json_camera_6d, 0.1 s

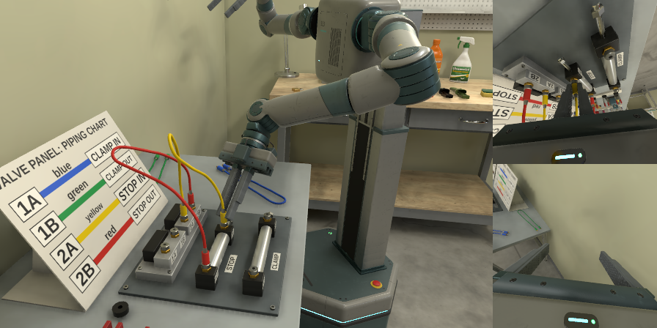R -116 -651 1606, -68 73 -7, -57 -48 67, 128. L -48 114 881, -36 90 -24, 85 21 -48, 13. Base. Camera 549, 0 -91 -41
{"right": {"position": [-0.116, -0.651, 1.606], "rotation": [-0.454, -0.493, -0.742, -0.574, -0.475, 0.667], "gripper": 0.128}, "left": {"position": [-0.048, 0.114, 0.881], "rotation": [0.384, 0.375, 0.844, 0.850, 0.214, -0.481], "gripper": 0.013}, "base": [0.000, 0.000, 0.000]}

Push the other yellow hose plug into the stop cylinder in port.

{"right": {"position": [-0.115, -0.651, 1.606], "rotation": [-0.453, -0.494, -0.743, -0.574, -0.477, 0.666], "gripper": 0.128}, "left": {"position": [-0.047, 0.115, 0.882], "rotation": [0.388, 0.361, 0.848, 0.850, 0.215, -0.481], "gripper": 0.028}, "base": [0.000, 0.000, 0.000]}
